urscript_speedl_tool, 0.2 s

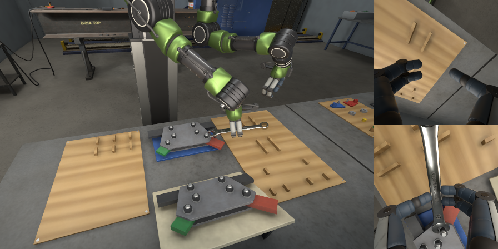R 216 463 532, 30 95 3, -9 6 -99, 14, tips 0 -15 128, 12 16 129, -12 16 129. L 394 383 696, 1 100 0, 75 0 66, 47, tips 0 33 129, 12 -32 131, -12 -31 130. Base. Camera 537, 2 63 77, 100 -4 0

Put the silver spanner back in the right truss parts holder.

speedl(in_tool([-0.028, 0.009, -0.001, 0.00, 0.00, 0.00]), a=5) # right
rq_move(255) # right
set_thumb([0.000, 0.000, 0.000]) # right
set_index([0.000, 0.000, 0.000]) # right
set_middle([0.000, 0.000, 0.000]) # right
speedl(in_tool([0.001, -0.001, -0.001, 0.00, 0.00, 0.00]), a=5) # left
rq_move(160) # left
set_thumb([0.000, 0.000, 0.000]) # left
set_index([0.000, 0.000, 0.000]) # left
set_middle([0.000, 0.000, 0.000]) # left
set_base([0.000, 0.000, 0.00])
